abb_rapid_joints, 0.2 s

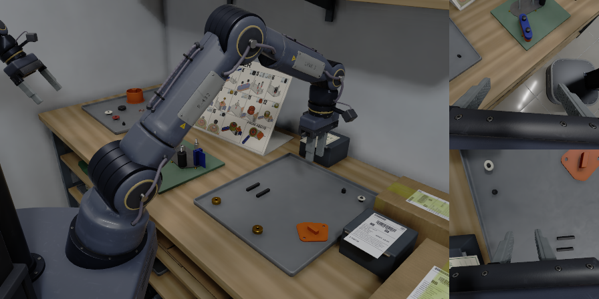R joints 45 28 -10 70 -7 66 86, 355 -629 125, 0 1 -100, -68 73 0, 35. L joints 17 34 22 73 3 76 -91, 538 172 225, -2 -57 -82, -100 4 0, 110. Torso joints 480. Base. Camera -522 -411 607, 88 3 -47, 3 -100 0
T_ROB_R: MoveAbsJ [44.6,27.7,-10.3,70.4,-7.4,66.4,86.3], vmax, fine, tool0;
T_ROB_R: g_MoveTo 34.5;
T_ROB_L: MoveAbsJ [17.4,33.8,22.3,73.3,2.9,75.6,-91.1], vmax, fine, tool0;
T_ROB_L: g_MoveTo 110.0;
Set_torso [479.8];
Set_base [0.0,0.0,0.0];

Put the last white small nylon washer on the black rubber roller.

T_ROB_R: MoveAbsJ [49.8,31.8,-10.5,61.5,-5.1,70.0,80.6], vmax, fine, tool0;
Set_base [0.0,-0.1,0.0];
